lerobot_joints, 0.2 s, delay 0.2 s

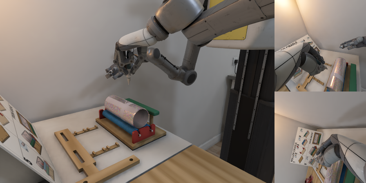R joints -5 17 -16 132 28 -51 108, 546 -130 220, 39 92 -2, 76 -34 -55, 3, tips 17 40 134, 25 59 135, 6 59 135, -11 46 60. L joints 59 65 -82 138 18 -48 97, 515 71 258, 0 -40 -92, -93 34 -15, 2, tips 17 -40 133, 26 -57 135, 6 -58 135, -11 -47 60. Torso joints 819. Base. Camera 633 617 351, -25 -93 -28, -97 26 1
{"right_j1.pos": -5.0, "right_j2.pos": 17.5, "right_j3.pos": -16.1, "right_j4.pos": 131.5, "right_j5.pos": 28.0, "right_j6.pos": -51.3, "right_j7.pos": 107.8, "right_grip.pos": 3, "right_thumb_x.pos": 16.8, "right_thumb_y.pos": 39.8, "right_thumb_z.pos": 133.6, "right_index_x.pos": 25.3, "right_index_y.pos": 59.0, "right_index_z.pos": 135.2, "right_middle_x.pos": 6.2, "right_middle_y.pos": 58.9, "right_middle_z.pos": 135.2, "right_ring_x.pos": -10.8, "right_ring_y.pos": 46.3, "right_ring_z.pos": 60.3, "left_j1.pos": 58.9, "left_j2.pos": 65.3, "left_j3.pos": -82.3, "left_j4.pos": 138.3, "left_j5.pos": 18.1, "left_j6.pos": -47.6, "left_j7.pos": 96.9, "left_grip.pos": 1, "left_thumb_x.pos": 16.8, "left_thumb_y.pos": -39.8, "left_thumb_z.pos": 133.4, "left_index_x.pos": 25.8, "left_index_y.pos": -56.9, "left_index_z.pos": 135.0, "left_middle_x.pos": 5.9, "left_middle_y.pos": -58.2, "left_middle_z.pos": 134.9, "left_ring_x.pos": -10.7, "left_ring_y.pos": -47.0, "left_ring_z.pos": 60.3, "t1.pos": 819.4, "forward.pos": 0.0, "left.pos": 0.0, "turn_left.pos": 0.0}

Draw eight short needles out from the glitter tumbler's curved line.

{"right_j1.pos": -7.4, "right_j2.pos": 16.6, "right_j3.pos": -14.0, "right_j4.pos": 131.7, "right_j5.pos": 24.5, "right_j6.pos": -50.6, "right_j7.pos": 107.8, "right_grip.pos": 0, "right_thumb_x.pos": 11.8, "right_thumb_y.pos": 52.0, "right_thumb_z.pos": 129.1, "right_index_x.pos": 24.3, "right_index_y.pos": 55.2, "right_index_z.pos": 133.9, "right_middle_x.pos": 5.9, "right_middle_y.pos": 50.4, "right_middle_z.pos": 130.8, "right_ring_x.pos": -10.8, "right_ring_y.pos": 46.3, "right_ring_z.pos": 60.2, "left_j1.pos": 66.2, "left_j2.pos": 57.7, "left_j3.pos": -88.1, "left_j4.pos": 138.2, "left_j5.pos": 19.5, "left_j6.pos": -57.0, "left_j7.pos": 88.1, "left_grip.pos": 0, "left_thumb_x.pos": 10.7, "left_thumb_y.pos": -53.3, "left_thumb_z.pos": 128.7, "left_index_x.pos": 24.6, "left_index_y.pos": -52.8, "left_index_z.pos": 133.3, "left_middle_x.pos": 5.9, "left_middle_y.pos": -48.0, "left_middle_z.pos": 129.5, "left_ring_x.pos": -10.7, "left_ring_y.pos": -47.0, "left_ring_z.pos": 60.3, "t1.pos": 819.3, "forward.pos": 0.1, "left.pos": -0.1, "turn_left.pos": 0.0}
